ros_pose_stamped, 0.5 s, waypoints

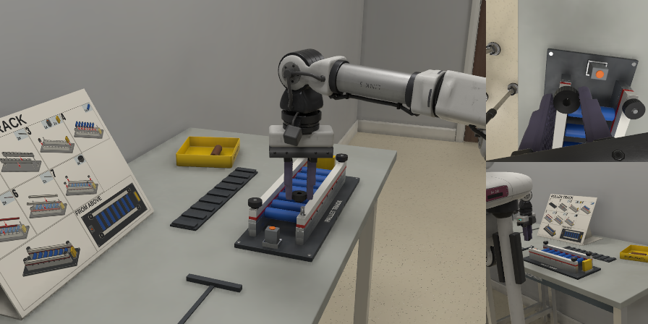R 669 99 942, 0 1 -100, 100 -7 0, 27. Base. Camera 812 1077 1354, -4 -94 -34, -100 4 -1
pose: {position: {x: 0.6689, y: 0.0986, z: 0.9415}, orientation: {x: -0.733, y: -0.680, z: -0.002, w: 0.002}}
gripper: {position: 0.0266}
base: {forward: 0.0000, left: 0.0000, turn_left: 0.000}

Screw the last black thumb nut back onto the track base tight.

pose: {position: {x: 0.6585, y: 0.0776, z: 0.9238}, orientation: {x: -0.586, y: -0.811, z: 0.001, w: 0.002}}
gripper: {position: 0.0003}
base: {forward: -0.0001, left: 0.0000, turn_left: 0.000}
